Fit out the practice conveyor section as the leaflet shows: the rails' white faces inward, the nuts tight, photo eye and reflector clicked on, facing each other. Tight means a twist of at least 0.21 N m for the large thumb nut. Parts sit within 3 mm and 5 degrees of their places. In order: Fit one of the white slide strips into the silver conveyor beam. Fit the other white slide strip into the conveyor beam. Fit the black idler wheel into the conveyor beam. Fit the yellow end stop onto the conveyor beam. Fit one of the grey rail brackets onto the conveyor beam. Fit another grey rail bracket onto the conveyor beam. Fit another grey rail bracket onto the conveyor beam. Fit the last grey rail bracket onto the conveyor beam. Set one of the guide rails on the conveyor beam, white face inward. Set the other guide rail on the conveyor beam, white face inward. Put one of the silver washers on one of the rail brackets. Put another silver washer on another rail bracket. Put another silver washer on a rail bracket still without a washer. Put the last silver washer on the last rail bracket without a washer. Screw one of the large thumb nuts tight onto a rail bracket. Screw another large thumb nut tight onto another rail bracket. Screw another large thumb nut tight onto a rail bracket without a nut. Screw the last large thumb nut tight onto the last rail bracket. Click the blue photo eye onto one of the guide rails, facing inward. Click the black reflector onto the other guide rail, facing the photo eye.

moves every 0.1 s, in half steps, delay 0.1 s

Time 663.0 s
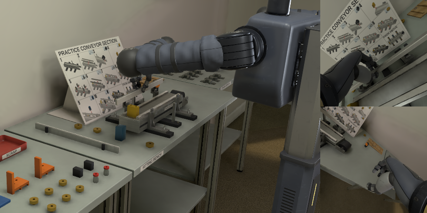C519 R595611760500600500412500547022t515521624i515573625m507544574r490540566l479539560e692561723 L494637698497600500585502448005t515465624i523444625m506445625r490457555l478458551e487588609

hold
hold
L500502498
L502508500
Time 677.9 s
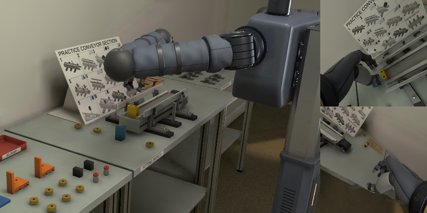C519 R595611760500600500412500547022t515521624i515573625m507544574r490540566l479539560e692561723 L488622653502600502587499451021t515472625i524435625m506436625r490460566l479461560e482579563

L448480393
L456480389498502502500
L464482387
L473482385500502502500
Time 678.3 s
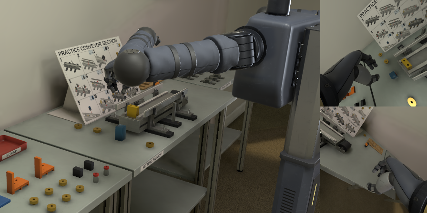C519 R595611760500600500412500547022t515521624i515573625m507544574r490540566l479539560e692561723 L476618630501600501587500450021t515472625i524435625m506436625r490460566l479461560e493573536

L475482383500502500500
L477482383
L478484393498500500500
L482488408e583478446
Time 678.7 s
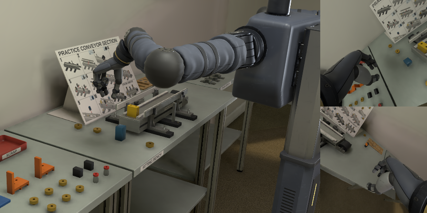C519 R595611760500600500412500547022t515521624i515573625m507544574r490540566l479539560e692561723 L470615608500600501586500449021t515472625i524435625m506436625r490460566l479461560e513565514

L486490428500502500500e565490465
L489492448
L495496470
hold
